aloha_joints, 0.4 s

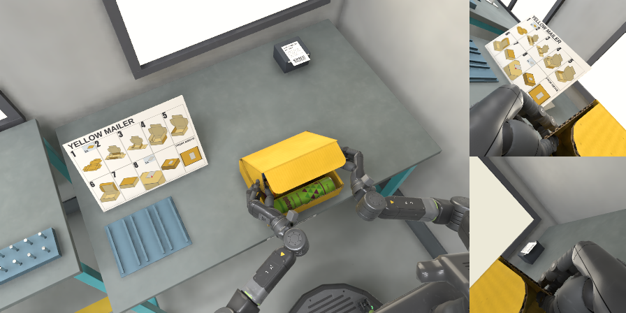R joints 37 33 -59 116 -30 -81 156, 549 -136 965, 89 41 -22, 42 -91 1, 0, tips 16 39 123, 22 54 127, 4 54 126, -12 51 121, -27 53 109. L joints 42 37 -65 117 -27 -81 162, 549 136 964, 87 -44 -23, -46 -89 -1, 1, tips 15 -38 123, 22 -54 127, 5 -54 126, -12 -51 120, -27 -48 109. Torso joints 287. Base. Camera 107 385 2112, 44 -17 -88, -43 -90 -4
[0.742, 0.645, -1.141, 2.040, -0.468, -1.406, 2.819, 0.01, 0.015, -0.038, 0.123, 0.022, -0.054, 0.127, 0.005, -0.054, 0.126, -0.012, -0.051, 0.120, -0.027, -0.048, 0.109, 0.644, 0.574, -1.026, 2.032, -0.531, -1.411, 2.729, 0.00, 0.016, 0.039, 0.123, 0.022, 0.054, 0.127, 0.004, 0.054, 0.126, -0.012, 0.051, 0.121, -0.027, 0.053, 0.109, 0.287, 0.000, 0.000, 0.000]

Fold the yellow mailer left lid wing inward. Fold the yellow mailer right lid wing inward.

[0.592, 0.635, -1.100, 2.010, -0.639, -1.293, 2.909, 0.00, 0.018, -0.064, 0.112, 0.019, -0.029, 0.116, 0.005, -0.042, 0.118, -0.012, -0.051, 0.120, -0.028, -0.048, 0.110, 0.500, 0.563, -0.989, 2.001, -0.686, -1.285, 2.820, 0.00, 0.019, 0.066, 0.109, 0.019, 0.031, 0.116, 0.005, 0.043, 0.121, -0.012, 0.047, 0.119, -0.027, 0.052, 0.109, 0.286, 0.000, 0.000, 0.000]
